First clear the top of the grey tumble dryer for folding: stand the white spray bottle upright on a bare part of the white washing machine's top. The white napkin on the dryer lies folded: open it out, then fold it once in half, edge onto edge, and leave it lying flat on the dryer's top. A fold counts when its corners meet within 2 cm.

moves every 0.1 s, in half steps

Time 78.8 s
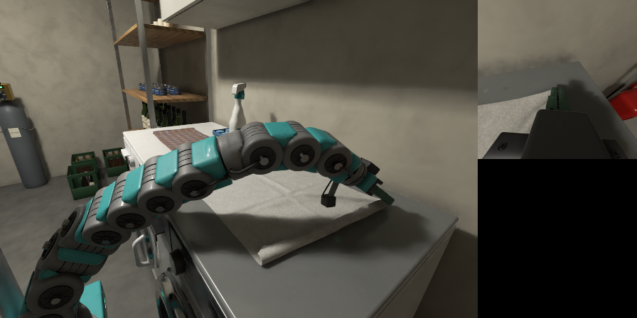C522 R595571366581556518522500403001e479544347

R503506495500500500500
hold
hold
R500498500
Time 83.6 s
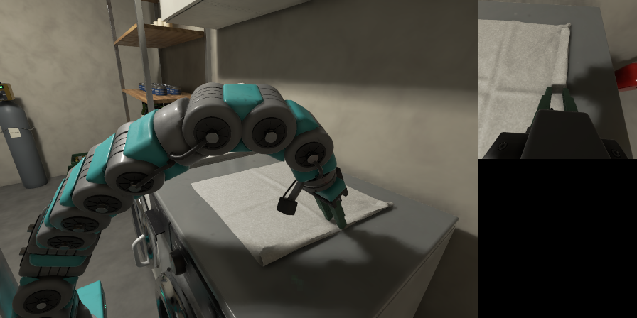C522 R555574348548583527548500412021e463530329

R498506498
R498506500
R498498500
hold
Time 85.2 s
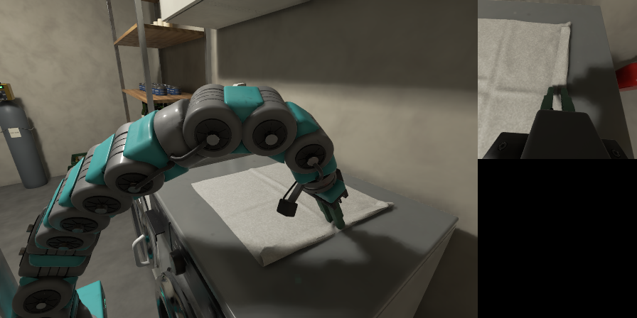C522 R556574348548583527548500412015e463531328

hold
R498498500500500500493
hold
hold
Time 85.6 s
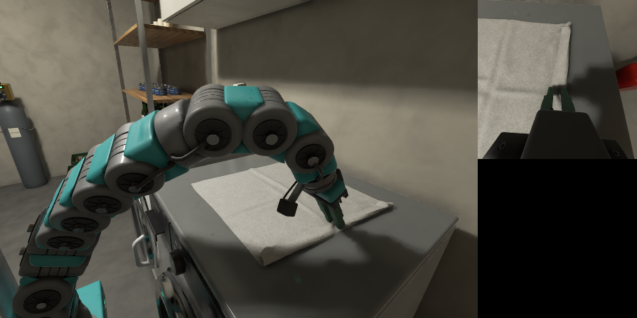C522 R556574348548583527548500412015e463531328

hold
hold
hold
R498500498500500500495
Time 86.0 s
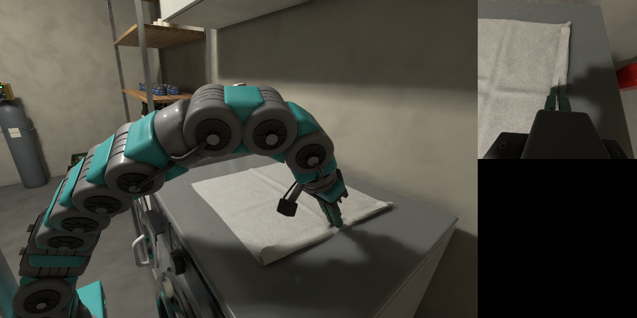C522 R556574348548583527548500412005e463531328

hold
hold
hold
hold
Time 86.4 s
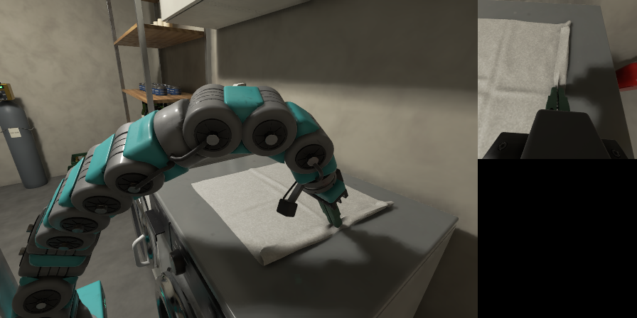C522 R555574348548583527548500412002e463531328

hold
R503480491503500493500
R508462485504500489500
R504468489
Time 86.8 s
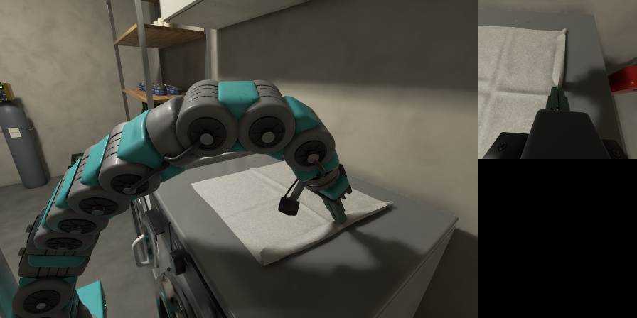C522 R557569345552581529548500412002e462530327

hold
R498500502
hold
hold
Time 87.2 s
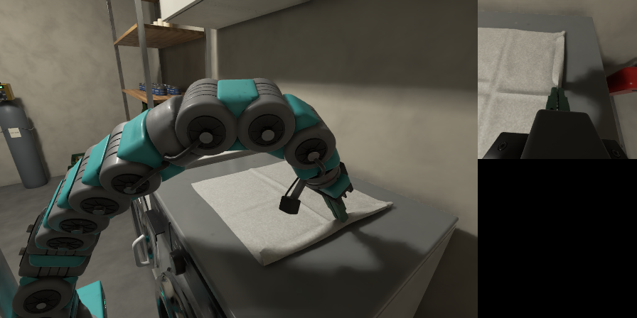C522 R557569345552580528548500412002e462530327

R501498494504500501500
R504500487509502503500
R508502485511502504500
R510500484511502504500
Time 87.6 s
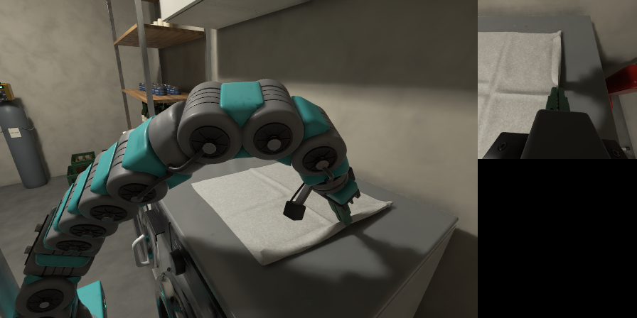C522 R558569343550580533547507412002e465532326

R510504486511502504500
R506504489511502504500e523520490
R506506487509502505500e525520490
R506508487509502507500e533526491
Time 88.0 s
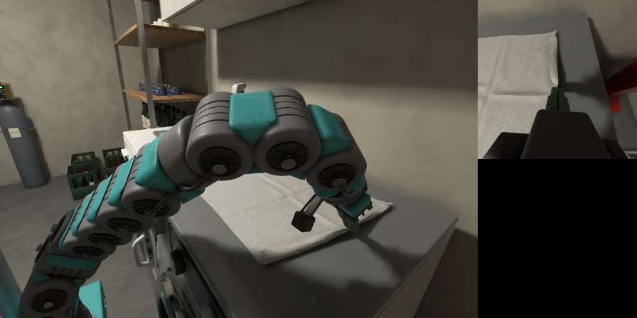C522 R560571340548579538546515412002e471537324

R506508489509502507500e535528490
R504506489509500505500e531526489
R503504493505500503500e517512489
R499500496e500496490
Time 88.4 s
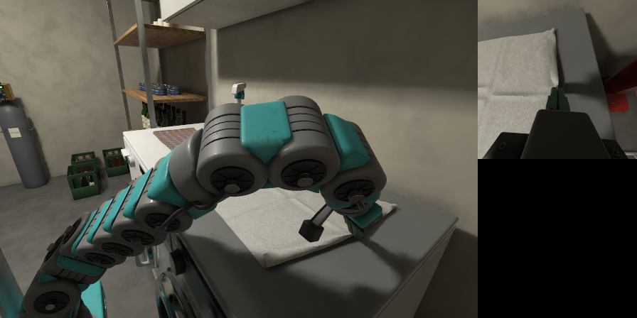C522 R561573338545579542544521413002e476542322

Re497496494
hold
hold
hold
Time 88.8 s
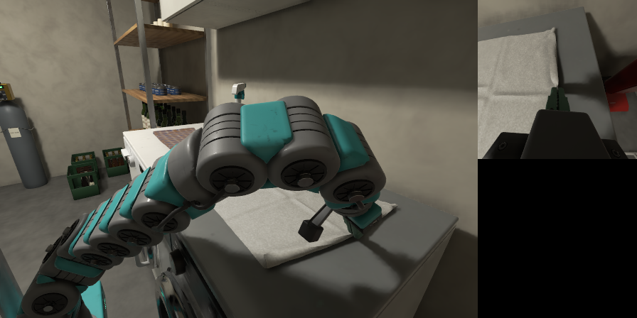C522 R561573338545579542544521413002e476541321

R498496500500500500513
hold
hold
hold
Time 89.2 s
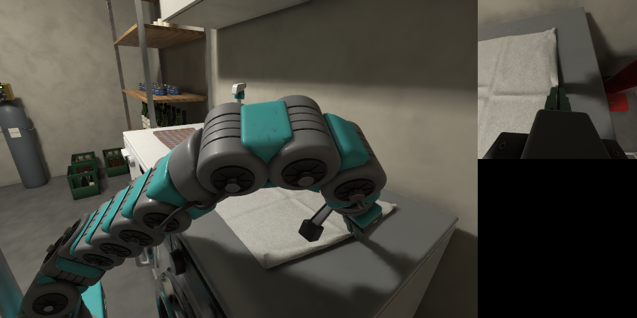C522 R561573338545579542544521413009e476542321

hold
hold
hold
R500498498498500498500e489488496
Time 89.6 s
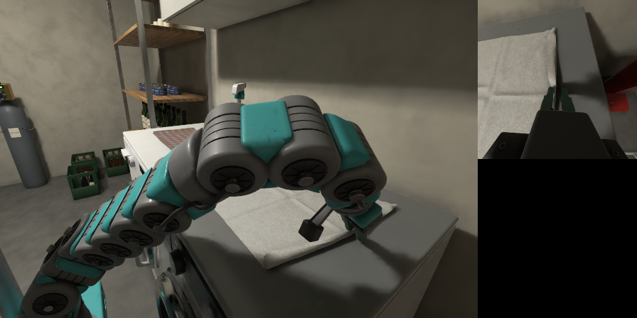C522 R561573338545579542544521413015e476542321

R500500498493502495500e477474498
R497500496489502496500e474470500
R498502498487500496500
R497504494489500496500
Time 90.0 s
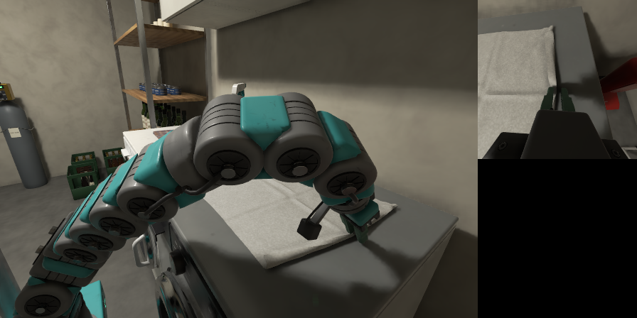C522 R562574337548581535544512411015e472536321

R501498494489502494500
R506500485491502493500
R512502476492502491500
R517494467492504489500
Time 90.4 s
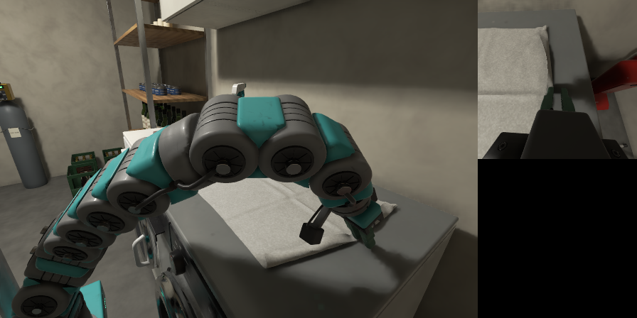C522 R564574333553580529543504410015e469534321

R513488468494504489503
R501470482498504488500
R486448498502504488507
R468452517503502493500
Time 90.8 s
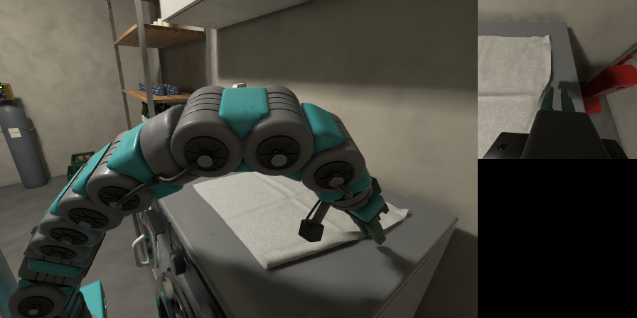C522 R564568330560576527541499409015e464531319

R460472529500502502500
R471486523
R486492512
hold
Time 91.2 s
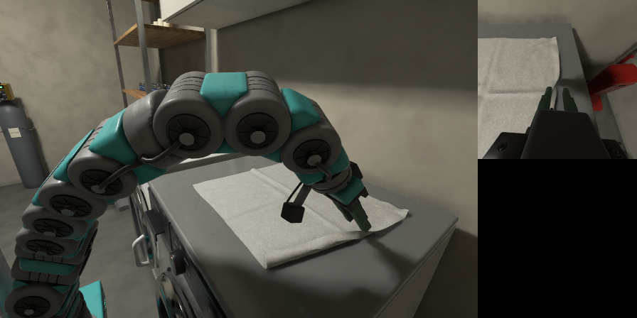C522 R559564334560576526540500408022e459527321

hold
hold
hold
R470500501497508507497
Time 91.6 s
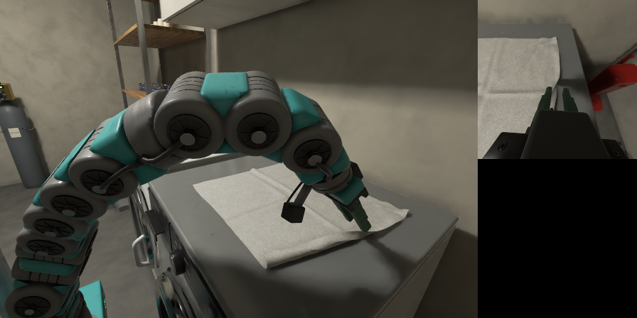C522 R558564334559577525539500408022e459527321

R440504504496516513492
R417504503494522515500
R409506502491526520488
R406506505492528524500
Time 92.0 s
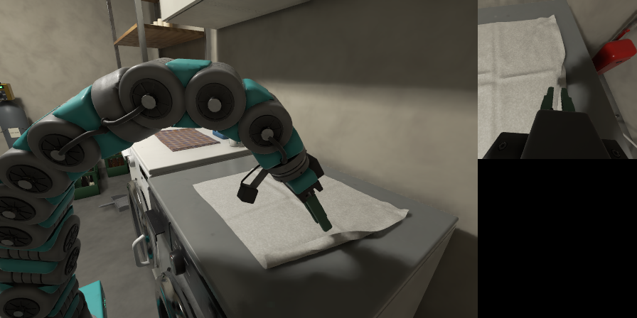C522 R540566335552584511523499403010e445519325

R408508505492528524493
R421502502493522519500
R442504503497516517500
R468504503498510511500
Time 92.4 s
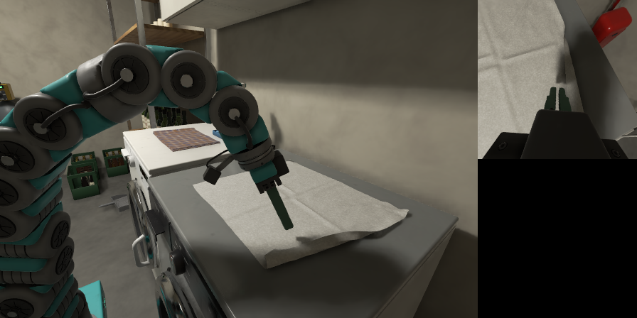C522 R526567336544590501508497400005e436515333

hold
R496498501
hold
hold
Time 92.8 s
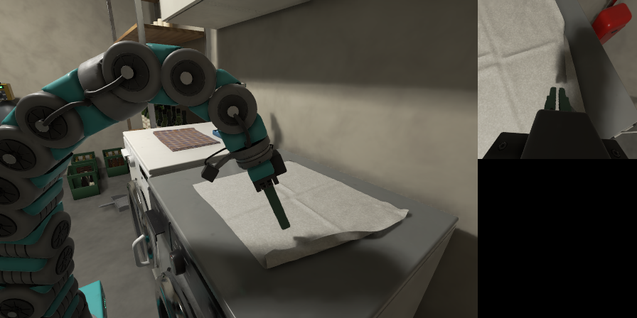C522 R525567336542591499507496400005e436515334

hold
hold
R489508492499496506500
R477518483500492512500
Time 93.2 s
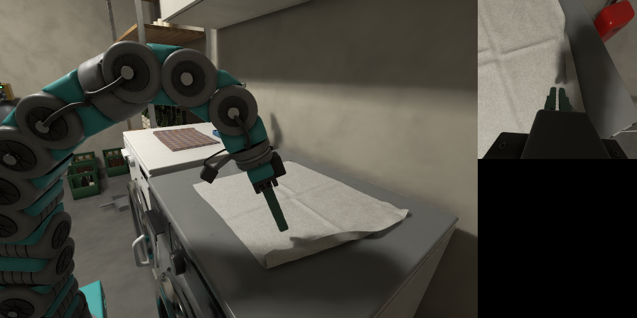C522 R524568336540592500508496400005e436515333

R479526485500492510500
R488528490499496506500
R495518495
hold
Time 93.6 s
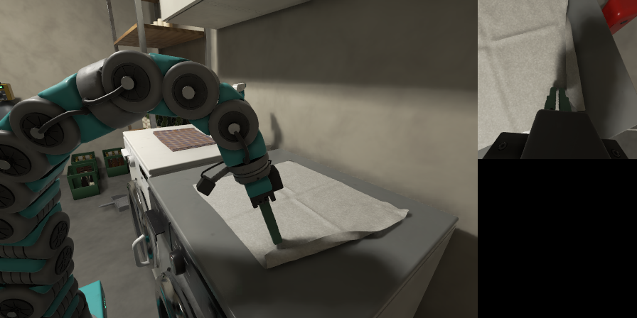C522 R521574334535594501512496401005e436516331

hold
hold
hold
R498500500
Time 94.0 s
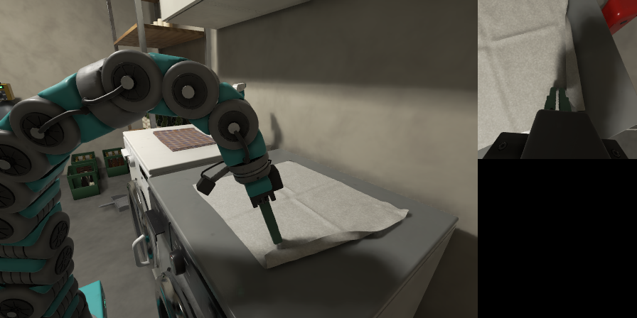C522 R521574334535594501512496401005e436516331

R498504500
R500506500
R500508498
R498508498
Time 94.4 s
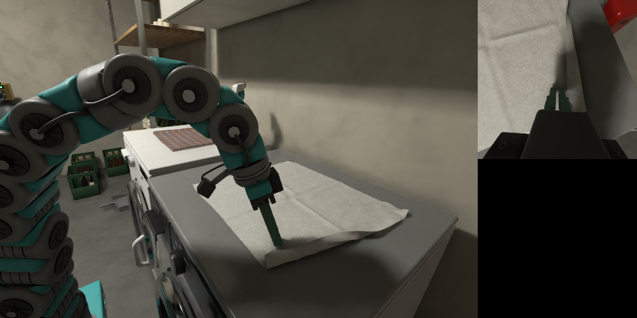C522 R521575334536593501512496401005e436516331

R500498500
R500498500
R498500500
hold
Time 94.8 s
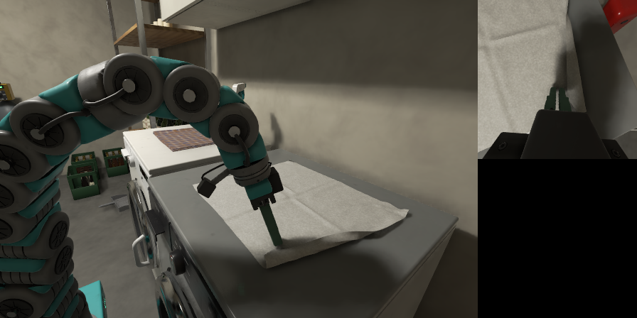C522 R521575334535594501512496401005e436516331

hold
hold
R498500498
R498500498500500500513
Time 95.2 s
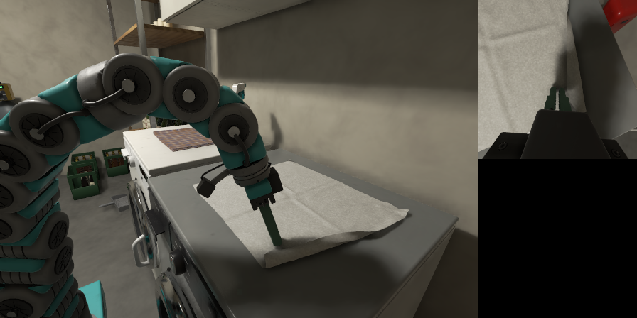C522 R521575334535594501512496401005e436516331

R499500494
R500500488500500500525
R502500486
R502500486500500500523
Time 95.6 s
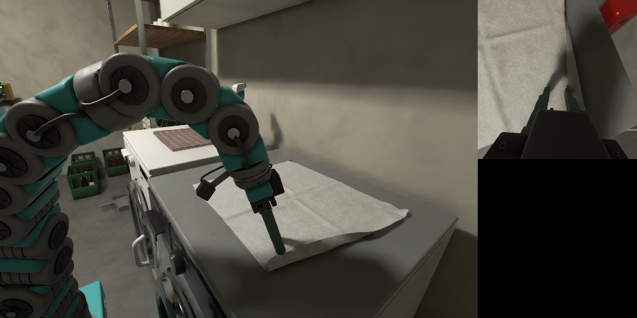C522 R521575332535594501512496401029e436516329

R500500486
R500500486500500500517
R502500486
R502500486500500500516
